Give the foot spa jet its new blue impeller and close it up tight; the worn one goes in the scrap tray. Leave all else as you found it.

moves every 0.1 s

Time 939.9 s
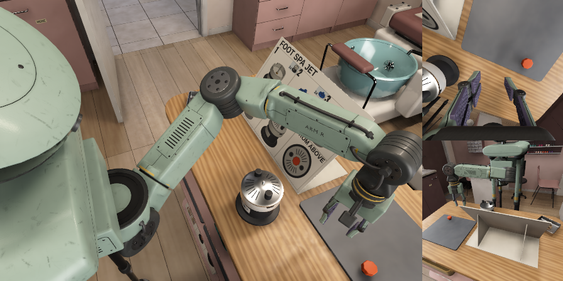C549 R577647315499600500575501434048e508601376

R542528468500482499500
R541528470500483499500e532509469
R538526472500484498500e528509469
R532521477500487498500e523509473
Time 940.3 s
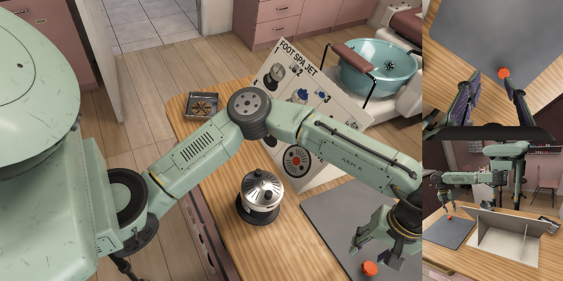C549 R593658303499600500588501453048e523605362

R523516484500490499500e516509481
R512508493
hold
R501501500
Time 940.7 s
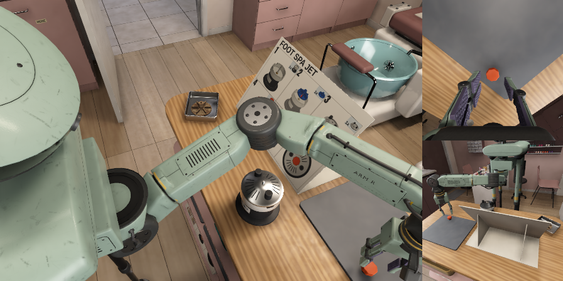C549 R597661300499600500591501458048e528608357

hold
hold
hold
R500507500500500500496
R499514500
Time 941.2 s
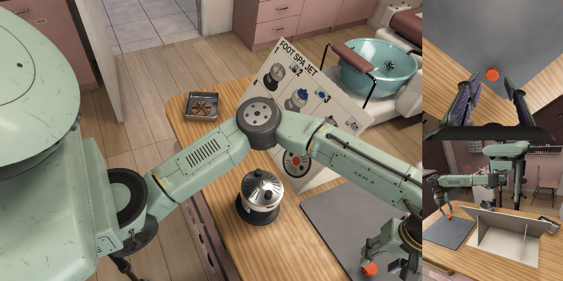C549 R597662300500600500591500458048e528608357

R499519500
R499519500
R500517500
R500515500
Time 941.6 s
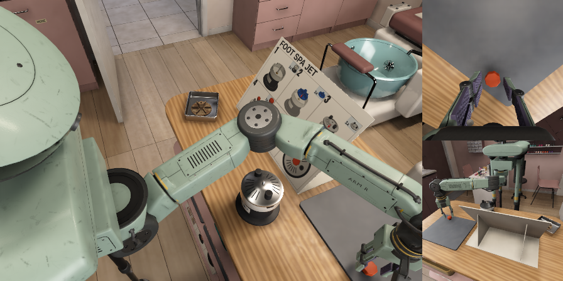C549 R597669300500600500591500458044e528612358

R500509500e499501501
hold
hold
R500500500500500500479
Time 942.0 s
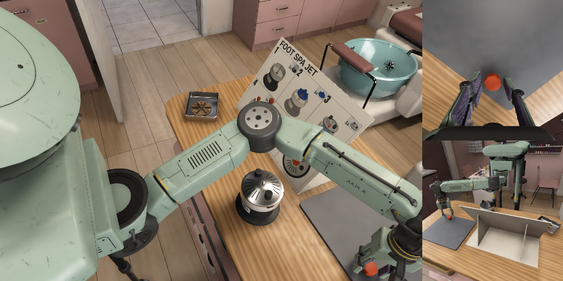C549 R597672300500600500591500458044e528612358

R500500500
hold
hold
hold
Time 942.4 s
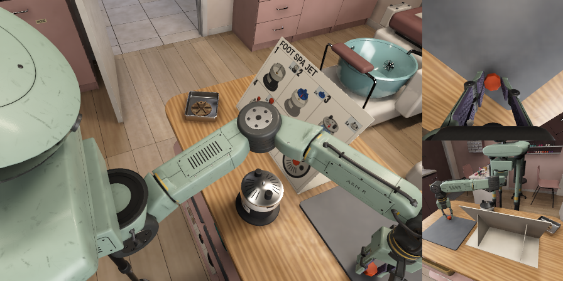C549 R597672300500600500591500458033e528612358

hold
hold
hold
hold
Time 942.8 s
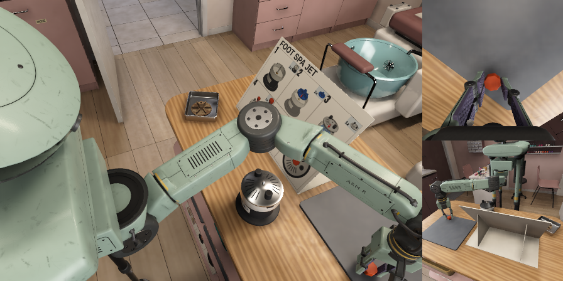C549 R597672300500600500591500458032e528612358

hold
R499489501500499500500
R497479502500498500500
R491473506500496499500
R484475511500494500500
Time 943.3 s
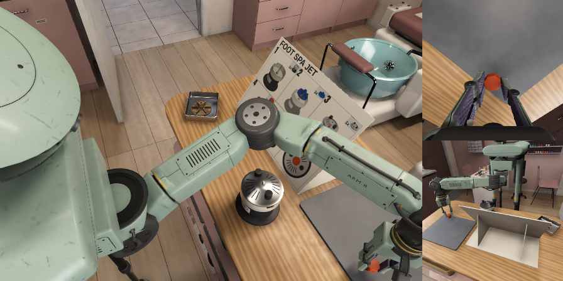C549 R596666301500600500592500460032e527609359

R476474518500491500500
R470474523500488501500e477493527
R464473528500485501500
R461474530500483501500
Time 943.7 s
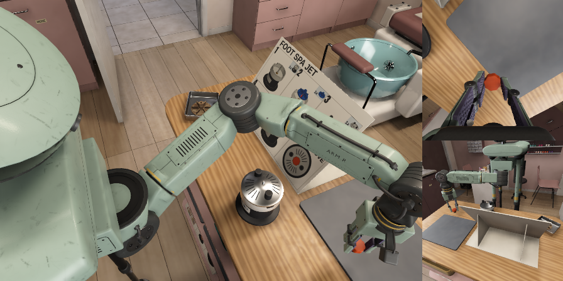C549 R584655310501600500597499476032e517605369

R459474531500483501500
R459474530500483501500e463492528
R459475531500483501500e465499527
R460476531500483501500
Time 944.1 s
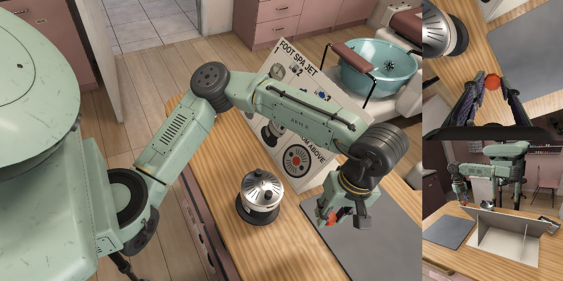C549 R569645320501600500600499497032e501601381

R458479532500483502500
R457483533500483502500
R455489534500482501500
R456495533500483501500e446497518
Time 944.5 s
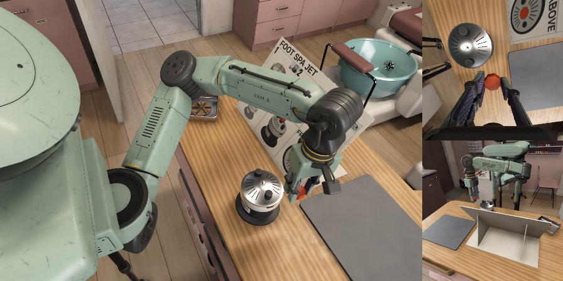C549 R550637334501600500597499524032e482599390

R461499529500485501500e449496513
R469502523500488501500e457495507
R479506516500492501500e470500505
R486509511500495501500e480504505
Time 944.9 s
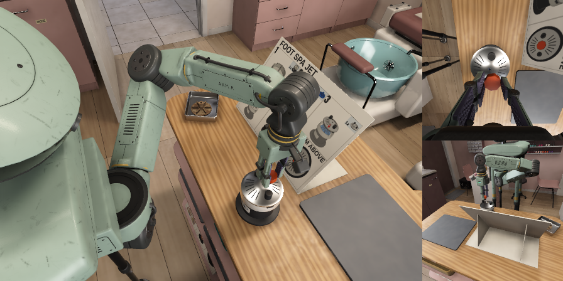C549 R536638344501600500592499540032e464598394

R492507506e490504503
hold
hold
hold
hold
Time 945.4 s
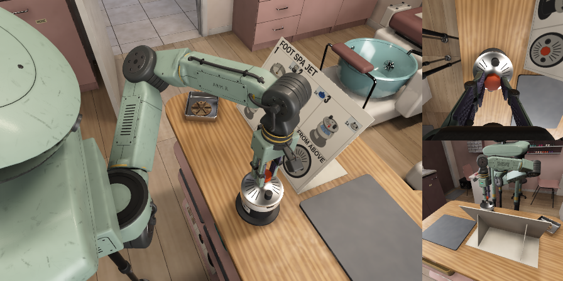C549 R534639346500600500591500542032e461599394

R501501500
R502502500
R502504500
R501505500
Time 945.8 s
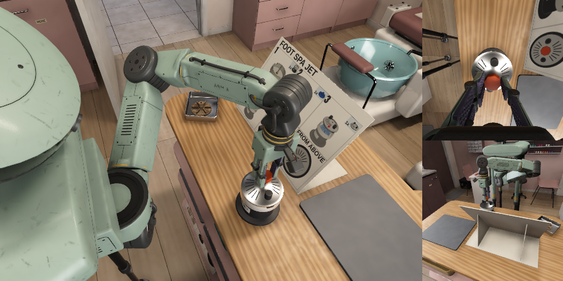C549 R535640346500600500591500542032e462600394

R500505500
R500505500
R500505500
R500506500
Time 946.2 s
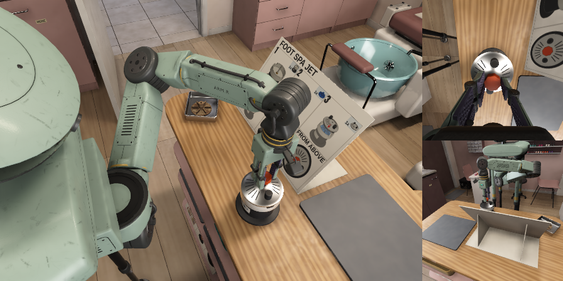C549 R535642346500600500591500542032e462600395

R500505500
hold
hold
R500501500500512500500
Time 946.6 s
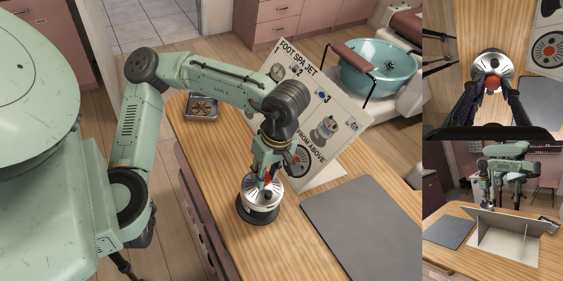C549 R535643346500600500591500541032e462601395

R500501500500526500500
R500501500500544500500
R500501500500556500500e508516506
R500501500499562500500e503507502
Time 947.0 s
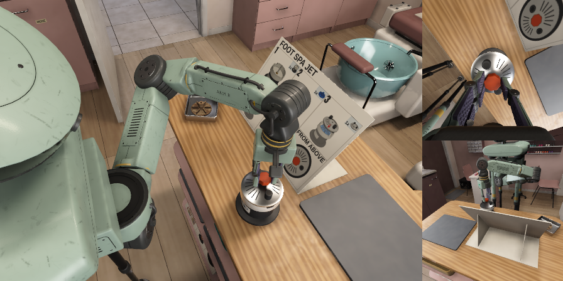C549 R535643346500600500597500477032e466608398

R500501500500564500500e499500500
R500501500500563500500e501503501
R500501500500564500500e499500501
R500501500500563500500e500501501
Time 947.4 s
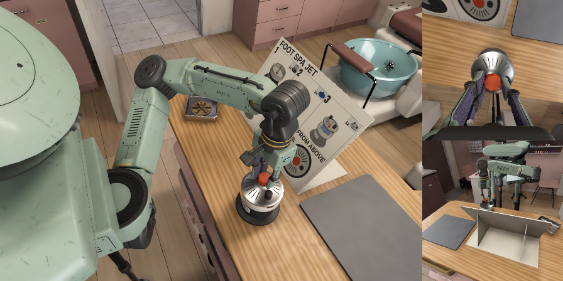C549 R534643346500600500544500410032e466608398

R500501500500564500500e499500500
R500501500500563500500e500502500
R500501500500564500500e499500500
R500501500500563500500e498497499
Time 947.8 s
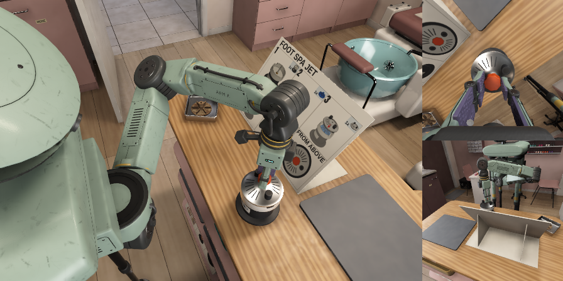C549 R534643346500600500458500409032e466608398

R500501500500565500500e500500500
R499501500500565500500e501504501
R499501500500563500500e500502501
R499501500500563500500e498497499
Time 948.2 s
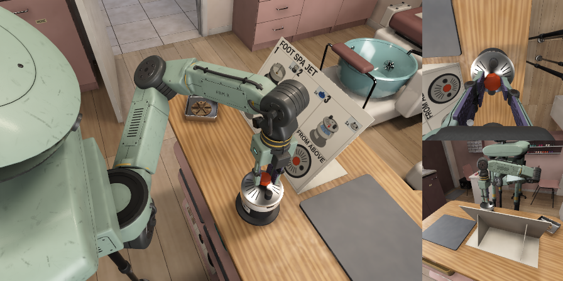C549 R534643346500600500403500477032e466609398

R499501500500564500500e499500500
R499501500500564500500e500501500
R499501500500563500500e500501500
R500501500500564500500e499499500
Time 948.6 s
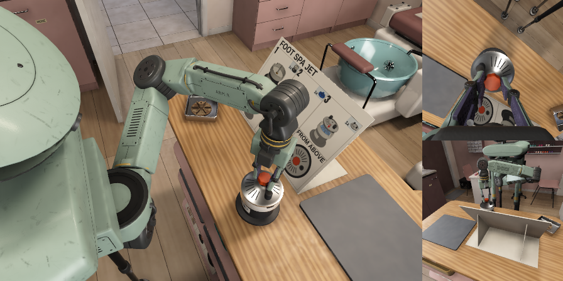C549 R535643346500600500422500562032e465608398

R500501500500563500500e501502500
R500501500500563500500e501501500
R500501500500562500500e499499500
R500501500500550500500e502504501
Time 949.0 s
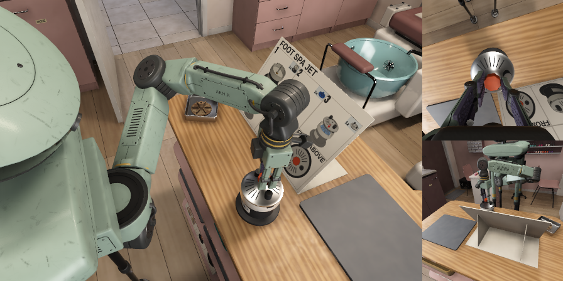C549 R535643346500600500487500599032e465608398

R500501500500535500515
R499500500500508500509
R499500500500483500500e494489497
R499499499500459500500e486475493
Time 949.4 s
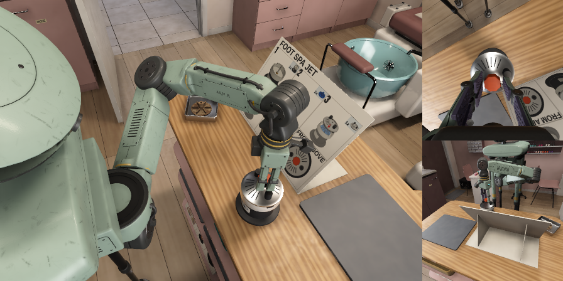C549 R534643346500600500498500600041e466609398

R500499499500444500500e482467489
R500500500500438500500e485473490
R500500501500436500500e492485494
R500500500500437500500e497495498
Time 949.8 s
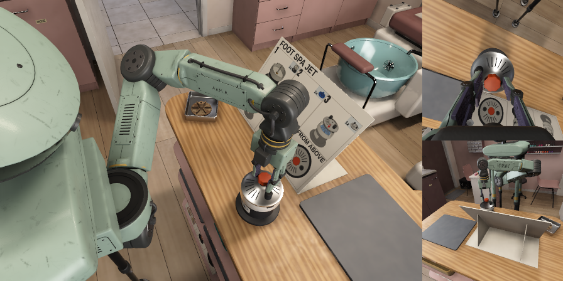C549 R534643346500600500422500563041e460599394

R501500500500438500500e499499500
R500500500500436500500e501502501
R500499500500436500500e502504502
R500500500500437500500e499499499
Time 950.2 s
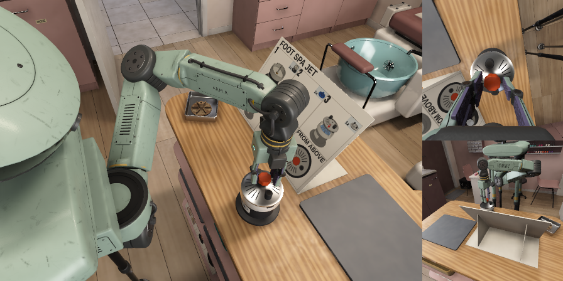C549 R534643346500600500402500479041e460599394

R500500500500437500500e498497499
R500500500500436500500e500500500
R500500500500437500500e502504502
R500500500500437500500e501501500
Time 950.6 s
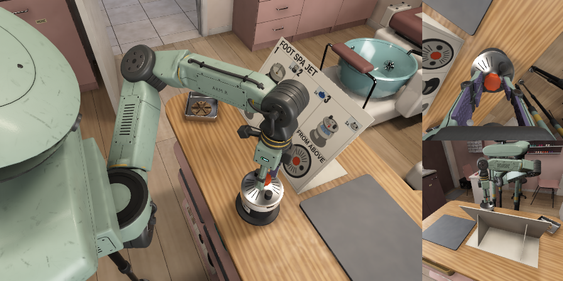C549 R534643346500600500455500410041e460599394

R500500500500438500500e500500500
R500500500500436500500e500500500
R500500500500436500500e500500500
R500500500500437500500e500500500
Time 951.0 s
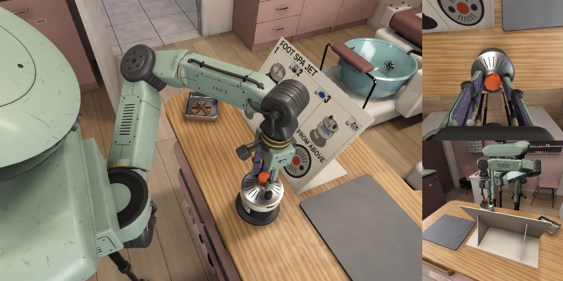C549 R534643346500600500541500409041e460599394

R500500500500437500500e501502501
R500500500500436500500e501503501
R500500500500435500500e499498499
R500500500500436500500e498497499
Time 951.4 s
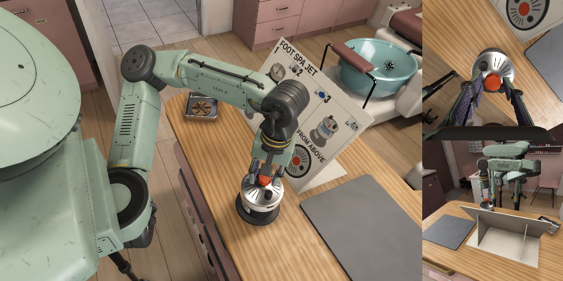C549 R534643346500600500597500476041e460599394

R500500500500439500500e498498500
R500500500500448500500e499500500
R500500500500463500482
R500500500500491500500
